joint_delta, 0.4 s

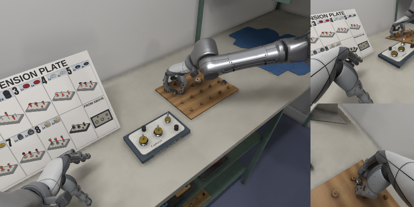R joints 51 75 -65 109 57 -44 39, 669 -358 24, 0 0 -100, 95 31 0, 31, tips 15 27 134, 26 74 135, 7 74 135, -11 43 71. L joints 62 75 -72 117 -107 26 -134, 532 127 78, -6 -45 -89, -91 40 -15, 104, tips 9 10 133, 25 -112 135, 6 -113 135, -11 -113 131. Torso joints 683. Base. Camera 189 160 601, 56 -47 -68, -67 -74 -4

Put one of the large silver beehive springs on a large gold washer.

R498502501504497500503490t501505500i500495500m500495500r500500500 B500500500
